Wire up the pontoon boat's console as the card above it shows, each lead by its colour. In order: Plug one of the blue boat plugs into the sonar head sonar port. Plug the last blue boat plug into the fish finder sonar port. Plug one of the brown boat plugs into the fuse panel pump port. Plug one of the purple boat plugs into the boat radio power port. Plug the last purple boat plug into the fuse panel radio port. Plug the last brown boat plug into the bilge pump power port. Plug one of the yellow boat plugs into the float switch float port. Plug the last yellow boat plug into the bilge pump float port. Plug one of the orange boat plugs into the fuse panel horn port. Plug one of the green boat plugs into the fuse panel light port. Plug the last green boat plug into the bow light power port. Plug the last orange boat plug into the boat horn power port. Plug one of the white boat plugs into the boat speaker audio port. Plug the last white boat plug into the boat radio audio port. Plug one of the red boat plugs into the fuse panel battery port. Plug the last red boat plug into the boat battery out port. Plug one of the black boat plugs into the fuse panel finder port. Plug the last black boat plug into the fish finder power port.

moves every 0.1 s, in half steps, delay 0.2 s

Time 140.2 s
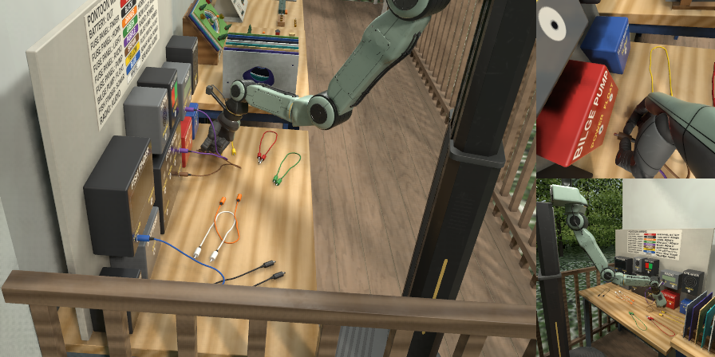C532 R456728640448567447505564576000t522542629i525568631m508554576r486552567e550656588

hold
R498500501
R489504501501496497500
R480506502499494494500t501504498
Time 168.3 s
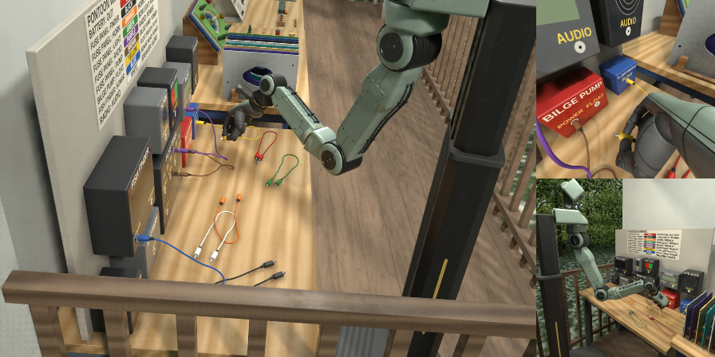C532 R473722654461583461470529591000t521541628i525567631m508553576r486551568e561691585

R446526510497532499500
R463518503499520498500
R482508501
R497504499500502500500
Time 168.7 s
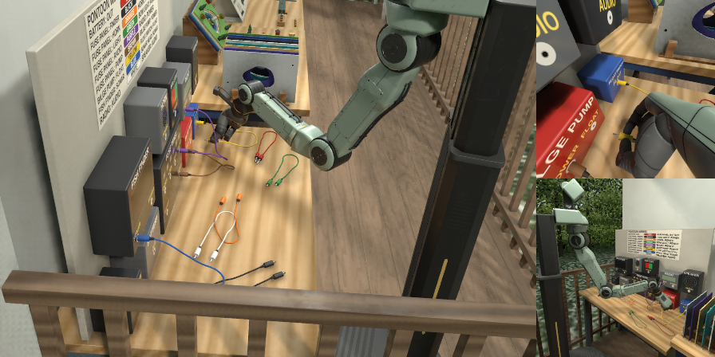C532 R460728659450581471502534594000t521541628i525567631m508553576r486551568e553688586

R500500500
hold
hold
R488500500501500497500
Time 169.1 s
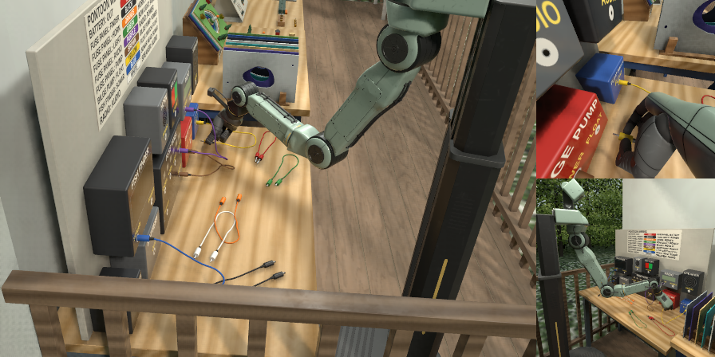C532 R458729659449581473505534594000t521541628i525567631m508553576r486551568e551687586

R477500497501502495500
R471500498501502495500
R475500500500500496500
R480498502
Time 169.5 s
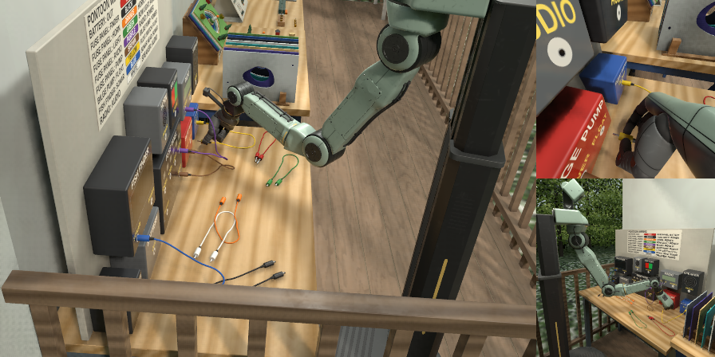C532 R455730659451583474507534594000t521541628i525567631m508553576r486551568e549686587

R487498501
R491500500
R494498501
R493500499
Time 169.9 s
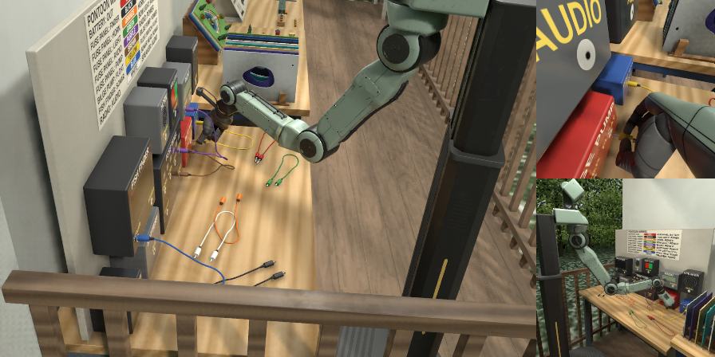C532 R451730659452584473507534594000t521541628i525567631m508553576r486551568e545683589

R493502499
R491500500
R491498500
hold
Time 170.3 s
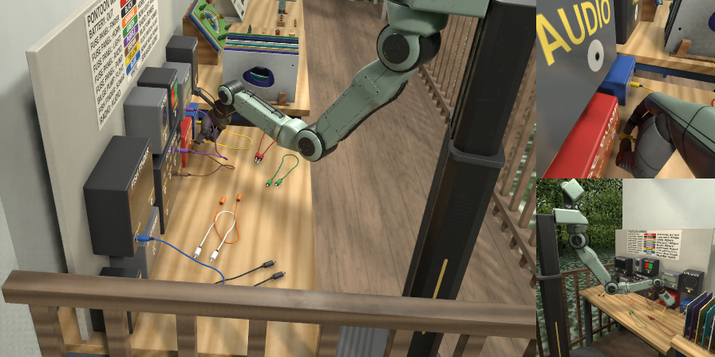C532 R449730659452584473507534594000t521541628i525567631m508553576r486551568e544683589

hold
Rt502510495i502489493m500501500r500501500
R497500499500502500500t503517492i504484489m500501501
R493500499501502502500t503519490i504481487
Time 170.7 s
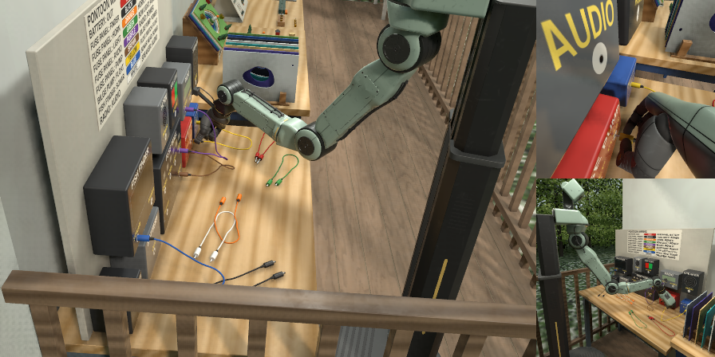C532 R448729659452584474507534594000t521541628i525567631m508553576r486551568e543682590

R490500499t504520490i504480487
R487498498m500500499
R487498498t504520490
R485498497
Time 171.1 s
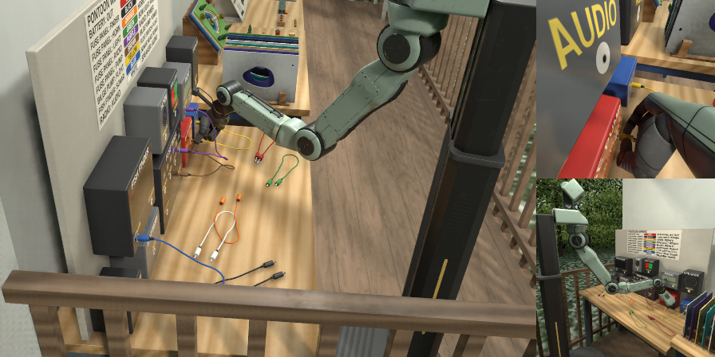C532 R448730659451583474508534594000t520541628i525567631m508554577r486552568e543682590

R480496498
R478498498
R477498499
R478498498
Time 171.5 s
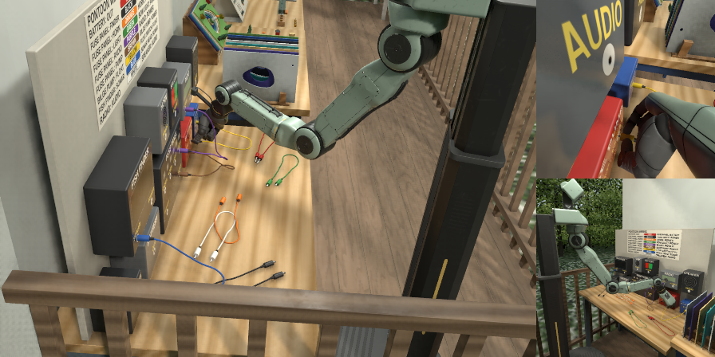C532 R447730659451583474508534594000t519542628i525567631m508554576r486552568e542682590

hold
hold
R492498498
R499498498t505515493i503485491
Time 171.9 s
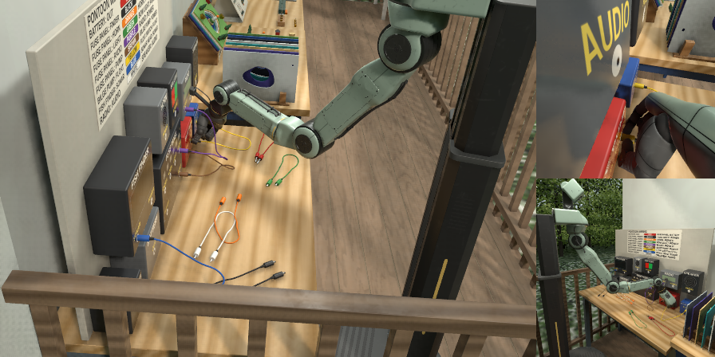C532 R446729659451583475508534594000t518542628i525567631m508554576r486552568e541681590

R499498498t502505498i501494497
Rt499500500i501500500
R498498497498500501500t500499500i501501500
hold
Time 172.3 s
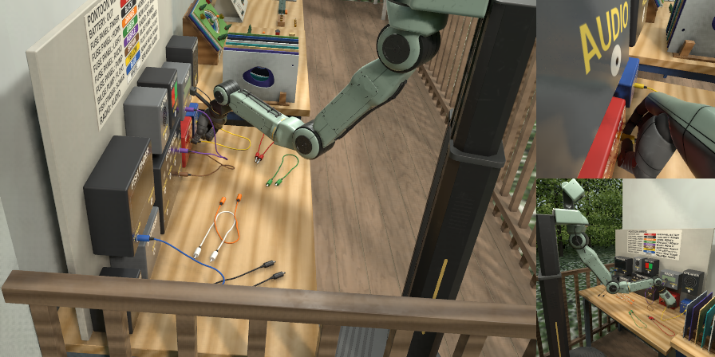C532 R446729659451583475508533594000t519541628i525567631m508554576r486552568e542681590

Rt500499499i500500499
Rt500496499i500502499
Rt501492501i499508499m500499504r500499503
Rt503492501i498511499m500498508r500499506
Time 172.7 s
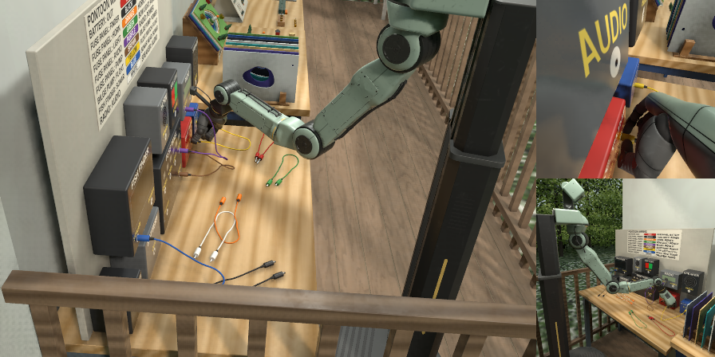C532 R446729659451583474508534594002t518540628i525569631m508554576r486552568e542681590

Rt503496501i498508500m500498509r500499506
R503500501i499503500m500499508r500499507
R515492503t501497500i499503500m500500506r500499505
R532484505t501498500r500498505
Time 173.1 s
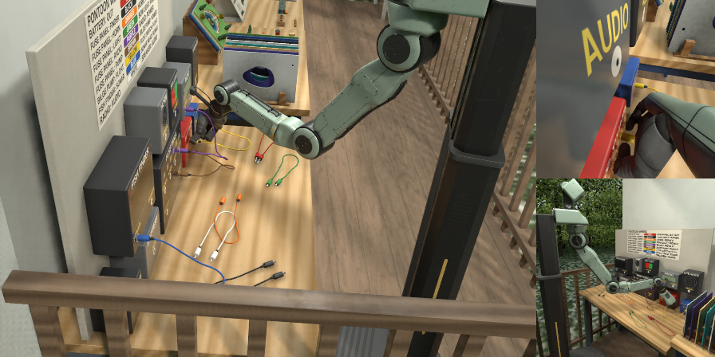C532 R445729659451583474508534594014t521532629i523579630m508552584r486550574e542681590

R550480506m499501502
R560484508
R552504507m500500501
R542526506m500500501
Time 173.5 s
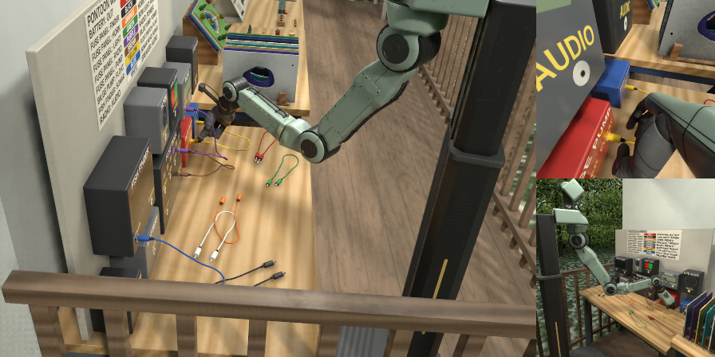C532 R454726660450583474508534594017t522531629i523582630m508552589r486548579e546684589

R523522503
hold
R500500500
R500500500
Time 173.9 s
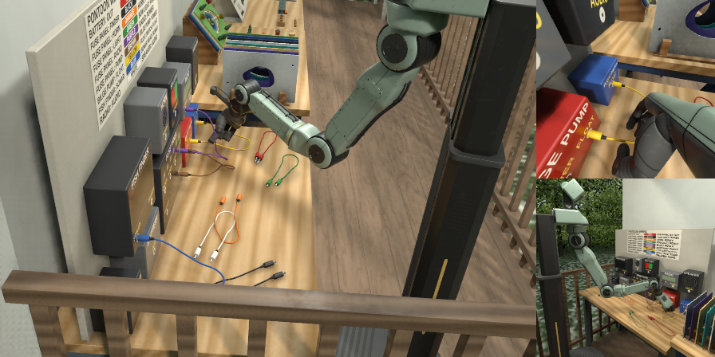C532 R461729661450583474508534594017t522531629i523582630m508552590r486548579e552687587

hold
R500490500e500492500
R500476500e500476500
R500460500e500462500
R500450500e498458501
R500450500e498460501
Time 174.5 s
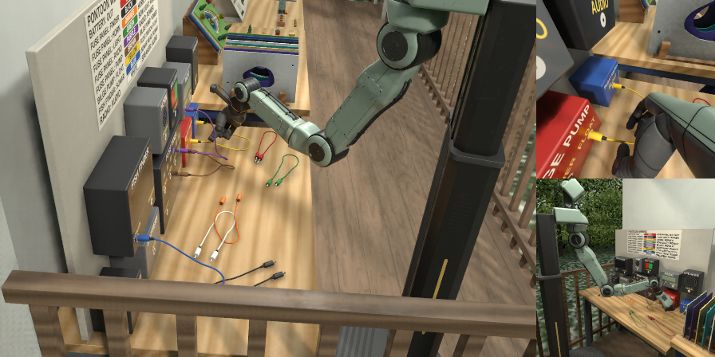C532 R461727661451583474508534594017t522531629i523582630m508552590r486548579e552685587

R500458500e500462500
R500462500e500462500
R500464500e500462500
R500468500e500462500
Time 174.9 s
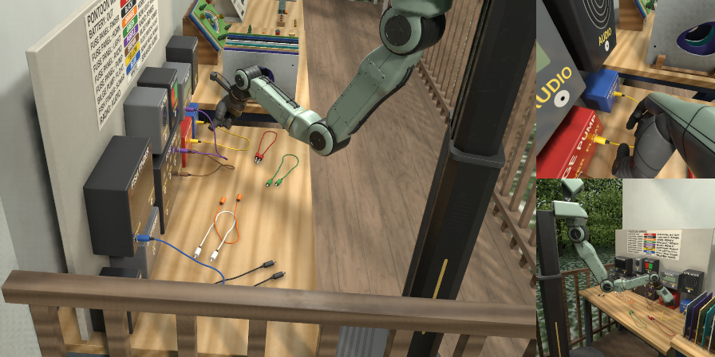C532 R461716661451583474508534594017t522531629i523582630m508552590r486548579e552676587

R500478500e502466499
hold
hold
hold
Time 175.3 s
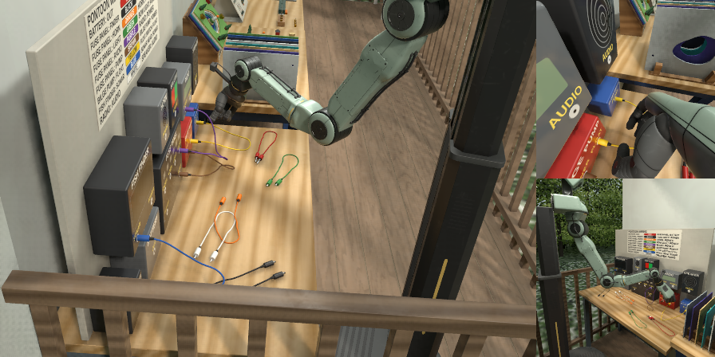C532 R461709661451583474508534594017t522531629i523582630m508552590r486548579e552667587

hold
hold
R534496478504510500500
R570494458507520501500
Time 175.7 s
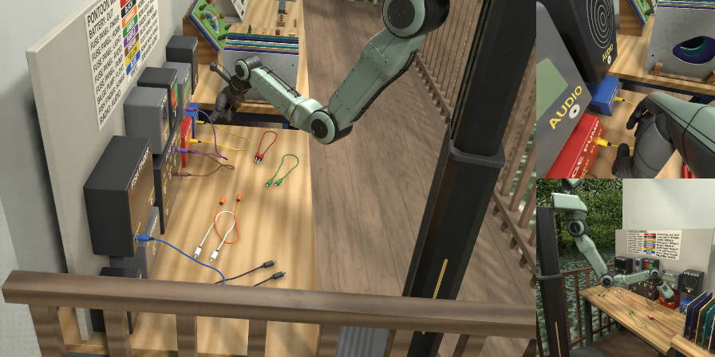C532 R461709661451583474508534594017t522531629i523582630m508552590r486548579e552667587

R588490445507526501500
R594488439507528501500
R591492430507528501500
R582494421506530499500
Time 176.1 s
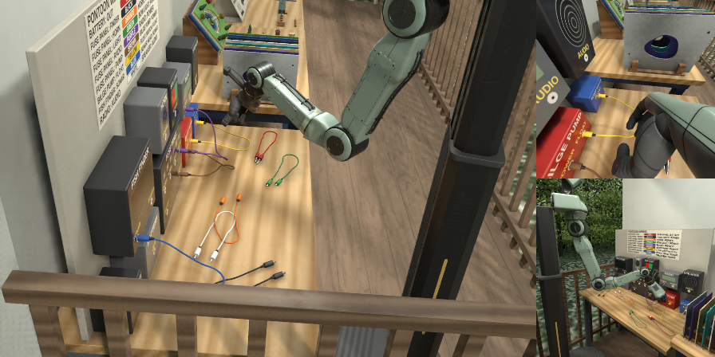C532 R477707653447584487523529593017t522531629i523582630m508552590r486548579e562673576

R567498411505530497500
R551504404505528497500
R531510404505526497500
R512514408505524497500
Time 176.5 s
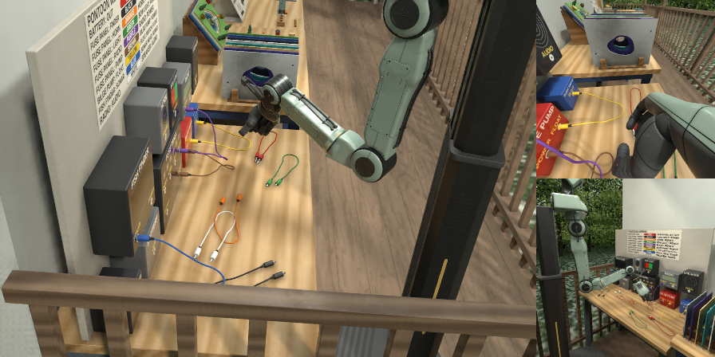C532 R494706635447584504544524587017t522531629i523582630m508552590r486548579e579678559

R501514412505522497500
R494514413503522498500
R492518413503522498500
R486522411503522498500
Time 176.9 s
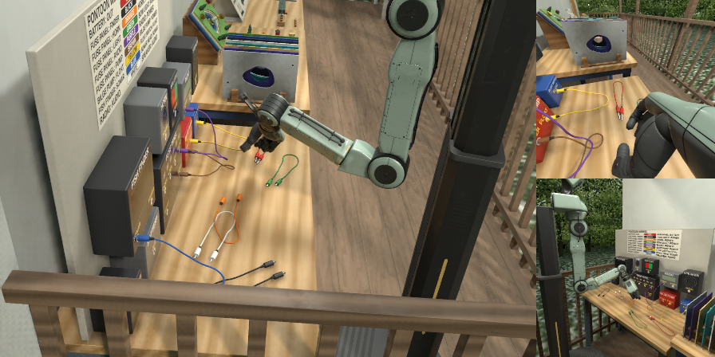C532 R496708616450585518560519578017t522531629i523582630m508552590r486548579e588678553

R482528407502524496500
R476536405504526495500
R473546405504526495500
R476554417502522496500
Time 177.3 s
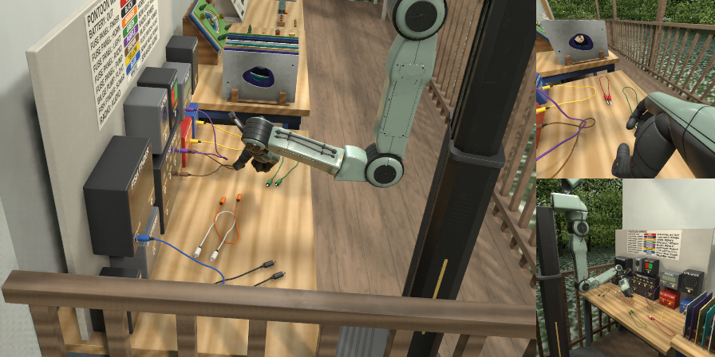C532 R494713599455584529572515568017t522531629i523582630m508552590r486548579e584678554

R482558444500518496500
R490548471498512497500
R496528489496506498500
R499510494497502499500
